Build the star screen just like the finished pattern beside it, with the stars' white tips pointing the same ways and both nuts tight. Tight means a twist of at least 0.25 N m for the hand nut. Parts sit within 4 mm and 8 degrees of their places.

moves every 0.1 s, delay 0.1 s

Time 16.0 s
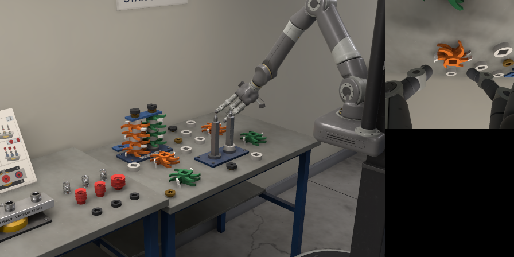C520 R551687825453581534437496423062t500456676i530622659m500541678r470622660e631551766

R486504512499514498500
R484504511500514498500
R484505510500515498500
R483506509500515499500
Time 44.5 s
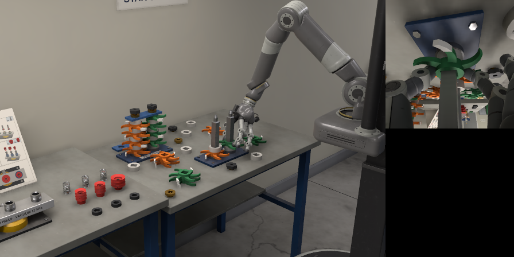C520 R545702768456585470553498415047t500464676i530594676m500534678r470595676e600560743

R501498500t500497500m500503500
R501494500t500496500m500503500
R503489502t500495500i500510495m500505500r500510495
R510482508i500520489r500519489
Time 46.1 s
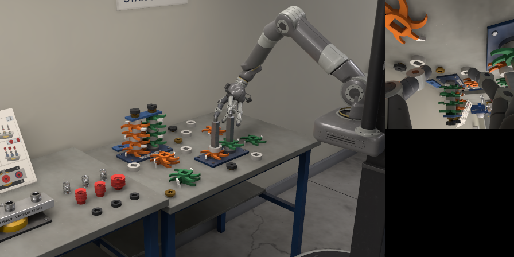C520 R534689813448582477536497407065t500455676i530624657m500543678r470625657e601568759

R470502539500508503500
R471503540500508503500
R471504540500509503500
R470506540500509503500
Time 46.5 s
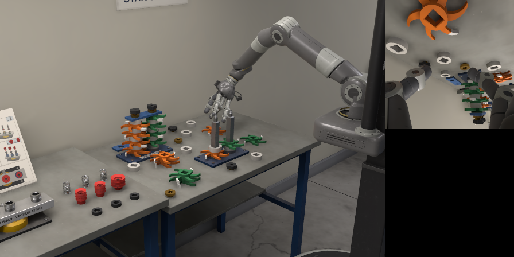C520 R521690830443580482525496403065t500455676i530624657m500543678r470625657e598581769

R470507539501509503500
R471510538501510503500
R473513537500510504500
R476517532500510504500
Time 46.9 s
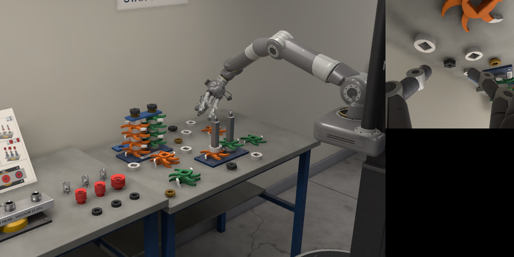C520 R508693848439579489512496401065t500455676i530624657m500543678r470625657e596598777

R482520525501509504500
R488518514501507503500
R495514507501505502500
R498507503
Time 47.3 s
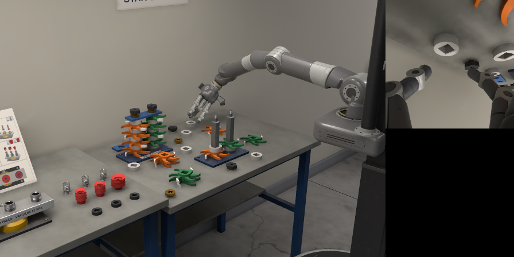C520 R500701858436576496501495400065t500455676i530624657m500543678r470624657e596615783

R499502501501501501500
R500500500
hold
hold
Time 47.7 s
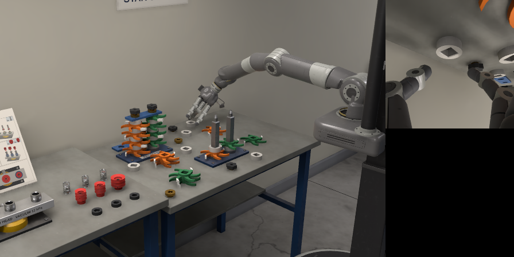C520 R500703859434576498498496400065t500455676i530624657m500543678r470624657e596615783

R500508500
R500517500
R500522501
R500521501t500504500m500495500
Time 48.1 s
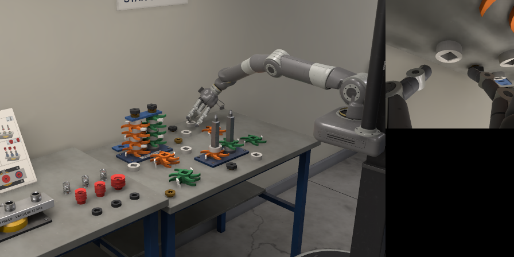C520 R500705859434576498498496400065t500455676i530624657m500543678r470624657e595618783

R500516500t500505500
R500509500t500505500m500495500
R500504500t500505500m500494500
R500502500t500505500m500494500
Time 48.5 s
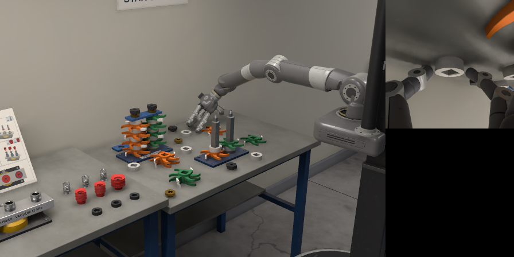C520 R500713859435576498498496400057t500458676i530624657m500539678r470624657e596624784

Rt500505500m500494500
Rt500505500m500494500
Rt500501499m500498499
Rt500505499i500498502m500491498r500498502
Rt500510498i500493506m500485496r500494505
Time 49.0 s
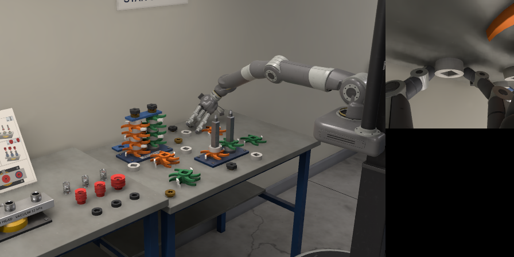C520 R500714860434575499498497400049t500462676i530624657m500534679r470624657e596624784

Rt500513497m500481495r500493506
Ri500492506m500483495r500492506
Rt500514497i500492506m500482495r500492506
R500500499t500513497i500492506r500492506
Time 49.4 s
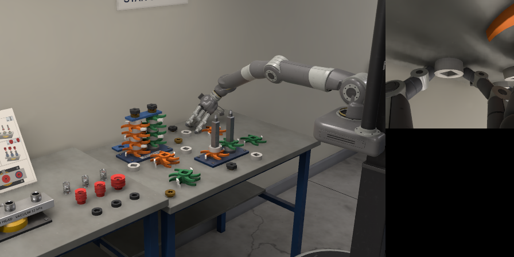C520 R500714860434575499498497400046t500462676i530618663m500532678r470618663e596624784

R501495499i500492505r500492505
R503489499i500492505r500492505
R510479496i500492505r500492505
R519472490i500492505r500492505
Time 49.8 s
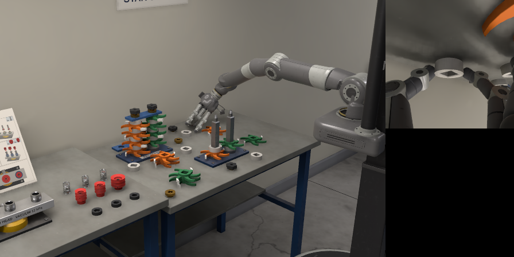C520 R501711859434575498498496400046t500463676i530608669m500532678r470607670e596621784

R522470481i500492505r500492504
R521473472
R516474464
R512474459i500498501r500496502
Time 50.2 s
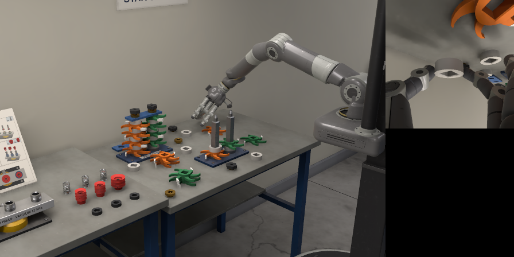C520 R510698849434575499498497400046t500463676i530600674m500532678r470598675e595598777

R509474456
R508474455
R509473455
R510473455
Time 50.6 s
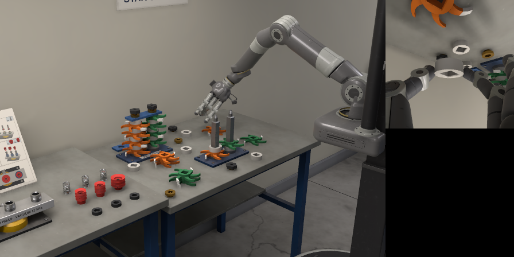C520 R514687830434575499498497400046t500463676i530599675m500532678r470595676e597577764

R511474456500498499500
R512474457
R513474457
R515474457499498499500
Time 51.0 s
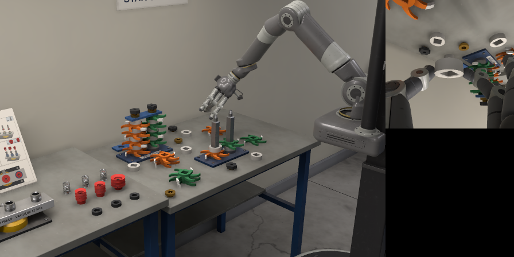C520 R519676811434575499499498400046t500463676i530599675m500532678r470595677e603560750

R516474457
R517474458
R519476458500498500500
R520477458
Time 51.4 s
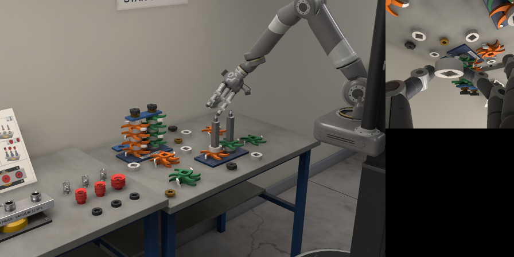C520 R527664792434575498501497400046t500463676i530599675m500532678r470595677e615547738

R522478459499498499500
R524481459499497499500
R525488464500496499500
R525497471500496499500
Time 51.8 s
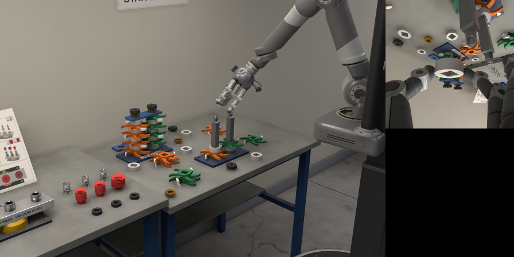C520 R537656774434575495504497400046t500463676i530599675m500532678r470595677e632536728

R520504483500497500500
R513509493500497500500
R507508499
hold
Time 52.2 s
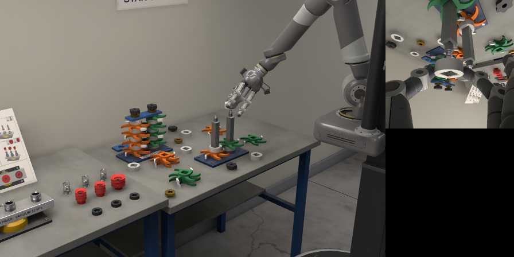C520 R545658767435576493509498400046t500463676i530599675m500532678r470595677e640534726

hold
hold
R500506501499499499500
R500513501
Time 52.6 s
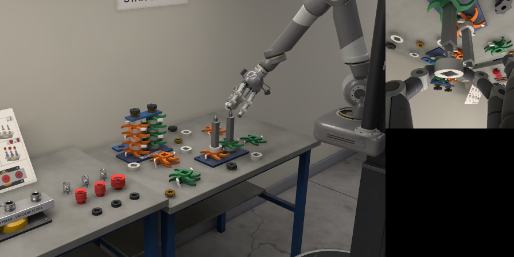C520 R545658767435576492509498400046t500463676i530599675m500532678r470595677e639534726

R499517500
R500517500e483506502
R501516500
R500515500
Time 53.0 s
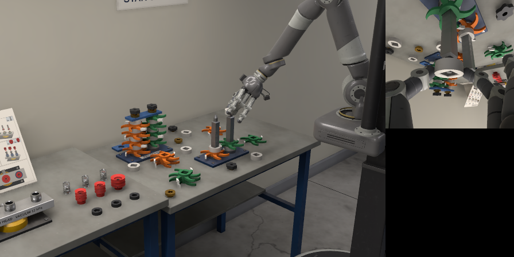C520 R545666768436576491510497401046t500463676i530599675m500532678r470595677e633536728

R500518501
R501524500
R500532499
R500538500
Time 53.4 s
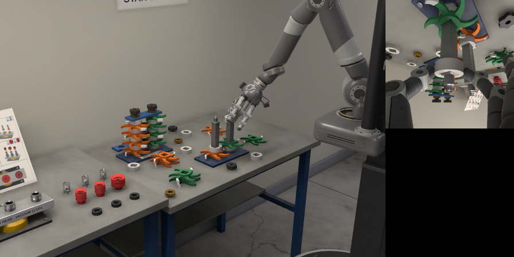C520 R545675767436576491510497401046t500463676i530599675m500532678r470595677e625539730

R501540500
R501538500
R501531500
R500523500e479517505
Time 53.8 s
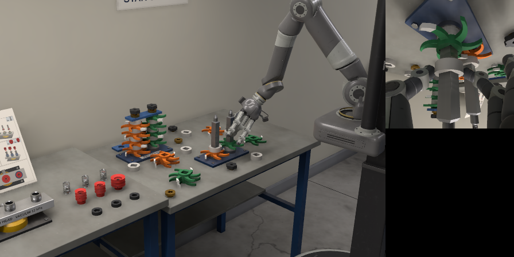C520 R545692767436576491510497401046t500463676i530599675m500532678r470595677e610549736

R500513500
R500506499
R501502500
hold
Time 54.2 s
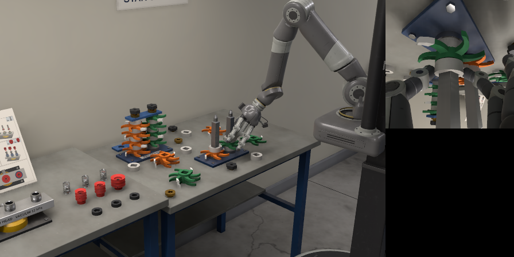C520 R545697767436576491510497401046t500463676i530599675m500532678r470595677e604554737

R500500500
hold
Rt500510498i500499500m500486496
R500500500t500503499m500495499
Rt500499500i500501500m500501500
Rt500498500i500501500m500502500
R500498500t500497500m500503500
R500493500t500496500m500504500
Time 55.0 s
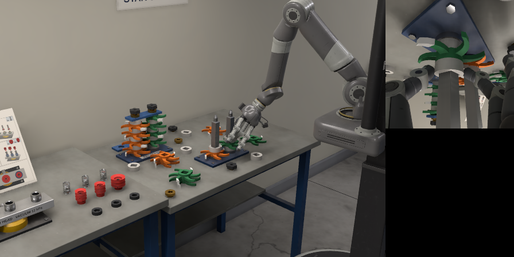C520 R545698767436576491510497401050t500461676i530599675m500534678r470595677e604554737

R500486500t500493500i500512492m500508500r500515492
R500474500t500496500i500514491m500506500r500522487
R500462500t500498500i500516490r500522486
R501453500i500515489r500515489
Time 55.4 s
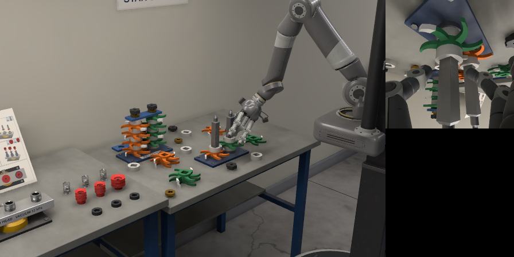C520 R545689767436576491510497401062t500456676i530609669m500541678r470610668e610549736

R501448500i500512491r500510492
R499447500500501500500i500508493r500507494
R496449498500502500500
R484462489500505500500i500502498
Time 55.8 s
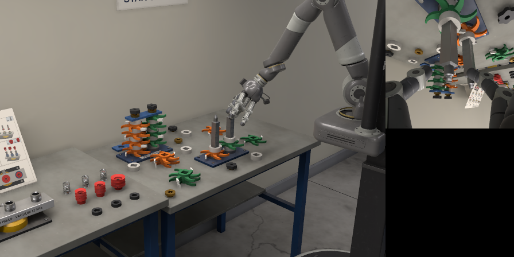C520 R545666767435576492508497400062t500456676i530623659m500541678r470623658e629537729

R470477480500509501500r500501499
R461495475502510502500
R460508474503510502500e479506486
R460516474503510501500e469511482
